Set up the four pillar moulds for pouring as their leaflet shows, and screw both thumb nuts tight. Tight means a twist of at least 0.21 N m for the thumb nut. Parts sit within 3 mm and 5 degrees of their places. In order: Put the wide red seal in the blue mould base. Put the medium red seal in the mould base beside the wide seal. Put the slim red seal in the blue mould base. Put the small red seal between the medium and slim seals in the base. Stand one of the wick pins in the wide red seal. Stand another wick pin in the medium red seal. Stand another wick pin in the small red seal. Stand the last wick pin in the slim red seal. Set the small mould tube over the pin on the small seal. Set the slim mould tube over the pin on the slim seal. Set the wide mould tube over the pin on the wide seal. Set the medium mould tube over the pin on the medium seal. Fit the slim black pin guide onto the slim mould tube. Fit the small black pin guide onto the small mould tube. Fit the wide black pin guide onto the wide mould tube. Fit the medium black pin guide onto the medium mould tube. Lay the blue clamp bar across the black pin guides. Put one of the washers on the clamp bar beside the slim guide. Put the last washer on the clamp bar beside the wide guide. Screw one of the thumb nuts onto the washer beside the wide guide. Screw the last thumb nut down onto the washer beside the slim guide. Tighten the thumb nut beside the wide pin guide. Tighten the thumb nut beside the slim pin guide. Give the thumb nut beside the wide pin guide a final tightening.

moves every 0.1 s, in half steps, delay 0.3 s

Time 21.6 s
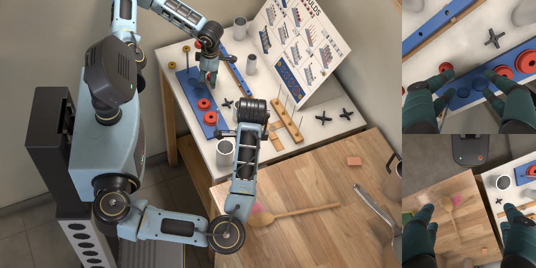C558 R530825434500600500499500600112t519434631i519566631m481566631r481434631e513800366 L508870540500600499492499400047t519532631i519468631m481468631r481532631e439789565

hold
hold
hold
hold
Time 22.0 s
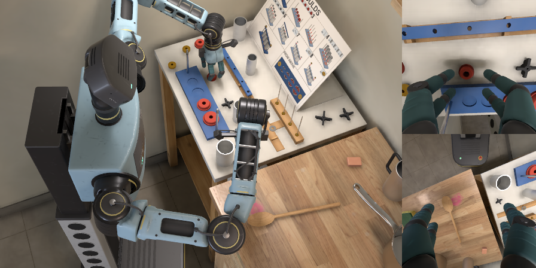C558 R530825434500600500499500600112t519434631i519566631m481566631r481434631e513800366 L510875551500600499534499406047t519532631i519468631m481468631r481532631e440790565

L496510499t499495500i500505500m500505500r500495500
L496520501
L496528501
L496530499t500496500i500505500m500504500r500495500
